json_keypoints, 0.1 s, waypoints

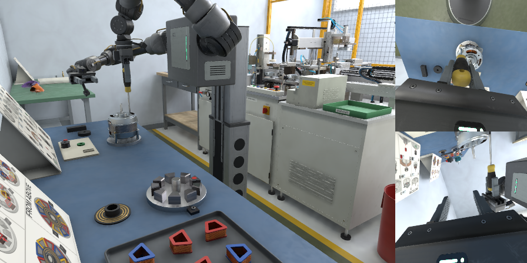R 506 -152 239, -17 98 -6, -98 -17 0, 55. L 363 -30 253, 0 0 -100, 3 100 0, 32. Base. Camera 595 1175 390, -40 -87 -30, -91 42 -1
{"right": {"points": [526.7, -270.3, 247.1, 543.0, -145.8, 239.4, 468.8, -158.9, 239.5]}, "left": {"points": [362.6, -30.0, 373.3, 363.3, -3.5, 253.4, 361.7, -55.9, 253.2]}, "base": [0.0, 0.0, 0.000]}

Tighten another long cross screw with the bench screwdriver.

{"right": {"points": [526.2, -270.0, 247.1, 542.6, -145.5, 239.6, 468.4, -158.5, 238.7]}, "left": {"points": [362.6, -31.3, 375.2, 358.1, -21.8, 255.2, 366.5, -40.2, 255.2]}, "base": [0.1, 0.0, 0.000]}
